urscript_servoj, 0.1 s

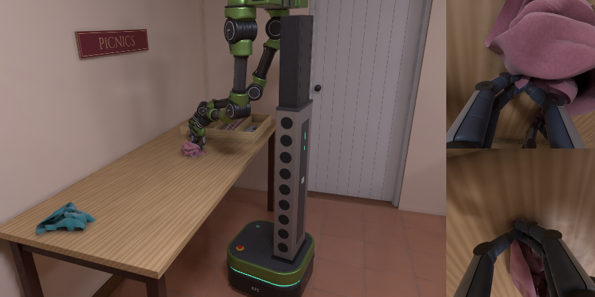R joints -20 13 65 -12 -41 -157, 564 -56 18, -4 3 -100, -100 -8 4, 0, tips 0 -6 145, 12 0 145, -12 2 148. L joints -31 -1 81 -37 -52 -115, 477 45 18, 7 -5 -100, 95 30 5, 0, tips 0 3 146, 12 -6 147, -12 0 147. Torso joints 788. Base. Camera -659 1671 726, 48 -81 -34, -87 -50 -3
servoj([-0.3464, 0.2264, 1.1336, -0.2080, -0.7184, -2.7473]) # right
rq_move(255) # right
set_thumb([0.000, -0.006, 0.145]) # right
set_index([0.012, 0.000, 0.145]) # right
set_middle([-0.012, 0.002, 0.148]) # right
servoj([-0.5344, -0.0115, 1.4073, -0.6376, -0.9103, -2.0088]) # left
rq_move(255) # left
set_thumb([0.000, 0.003, 0.146]) # left
set_index([0.012, -0.006, 0.147]) # left
set_middle([-0.012, 0.000, 0.147]) # left
set_torso([0.788])
set_base([0.000, 0.000, 0.0000])

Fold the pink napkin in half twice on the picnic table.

servoj([-0.3480, 0.2197, 1.1569, -0.2061, -0.7350, -2.7504]) # right
rq_move(254) # right
set_thumb([0.000, 0.012, 0.135]) # right
set_index([0.012, -0.012, 0.139]) # right
set_middle([-0.012, -0.015, 0.139]) # right
servoj([-0.5347, -0.0193, 1.4328, -0.6302, -0.9228, -2.0210]) # left
set_thumb([0.000, -0.017, 0.135]) # left
set_index([0.012, 0.010, 0.139]) # left
set_middle([-0.012, 0.015, 0.138]) # left
set_base([0.000, 0.000, 0.0002])
